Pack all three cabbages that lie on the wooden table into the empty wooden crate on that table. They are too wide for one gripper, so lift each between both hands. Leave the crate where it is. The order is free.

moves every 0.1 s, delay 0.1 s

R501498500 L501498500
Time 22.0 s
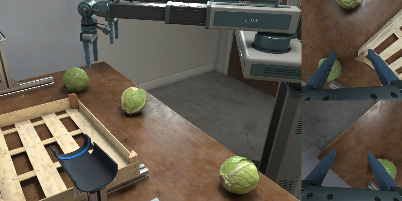C529 R455632649500600500482500402080e481569644 L440632565499600500482500402080e465569560

R498498497498503500500 L500498503502496500500
R494498493496507501500 L499498508504490500500
R489497489494511501500 L497497513506484501500
R485497486492515502500 L494497517509480501500
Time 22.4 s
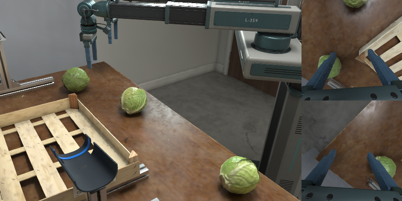C529 R452632646499600495473495404080e478569644 L439632569499600505496505400080e465569560

R481496485491517502500 L492496518510477501500
R480495485490517502500 L490495517510476501500
R479494486490516502500 L489494516510477501500
R478494487491516502500 L487493515510477501500
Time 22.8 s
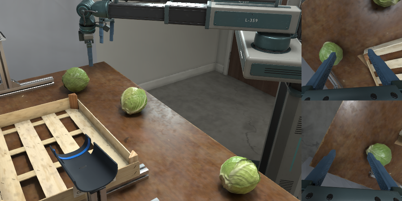C529 R443631639493598482450481416080e473569646 L434631577493598519531520407080e464569559

R477493488491517502500 L486493514510477501500
R476492488490517502500 L484492513510477501500
R475491490490517502500 L483491511510476501500
R474491491491517502500 L482491509510476501500
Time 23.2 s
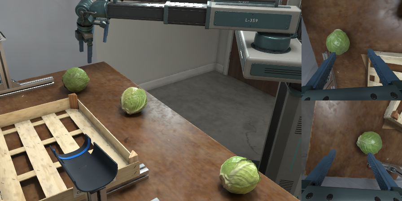C529 R432628634484594471431468435080e467569648 L427628582483594530561534428080e462569559

R473490492491517502500 L481490507510477502500
R472490493490517502500 L480489506510477502500
R472489495490517502500 L479489503510477501500
R472489497491517503500 L479489501510476501500
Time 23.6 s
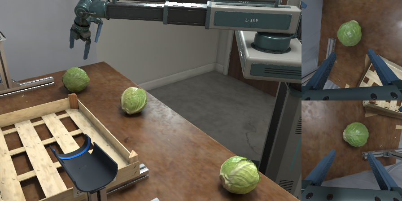C529 R420626632475590464419460457080e463569649 L419625585471589535579543456080e462569558

R471488498491517503500 L479489499510476501500
R471488499491516502500 L479489497510477502500
R474489501492514502500 L482490495509480502500
R480490501494511502500 L487492495507484501500
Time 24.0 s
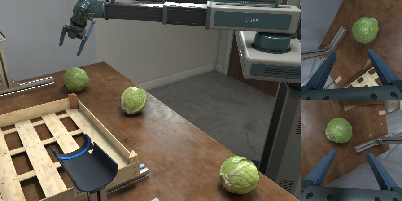C529 R407622631462584460413453484080e457569651 L409621584457583536587548493080e461569557

R490493501496507501500 L493494497504490501500
R497495500 L498496499
L500497500
hold
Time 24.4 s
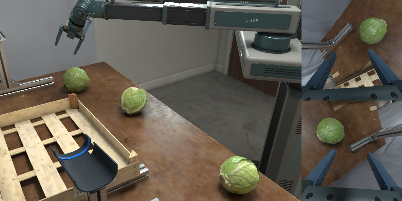C529 R403620631458581459413452494080e455569652 L406620583453581535587549506080e461569557

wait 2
R501498500
R501502500e499505500 L501503500e499505500
R501510500e499513500 L501510500e499513500
R501518500e499519500 L501518500e498519501
R501523500e498522499 L501523500e497522501
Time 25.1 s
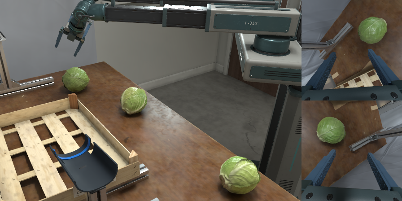C529 R403624631458581459413452494080e455571652 L406624583453581535587549506080e461571557

R501525500e497522498 L501526500e495522502
R501525500e497522498 L501526500e496522502
R501523500e498521499 L501524500e498521501
R501522500e499521499 L501523500e499521500
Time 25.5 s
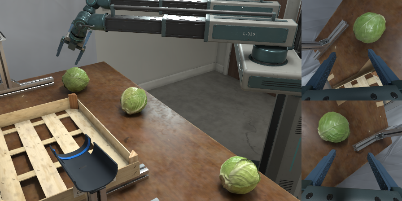C529 R403635632459582460412453494080e454581652 L406635583454582534588547505080e460581558

R501522500e499521500 L501522499e499521500
R501520500e500521500 L501520499e500521499
R501515500e502520502 L501515500e502520498
R501506500e501511501 L501507500e500511499
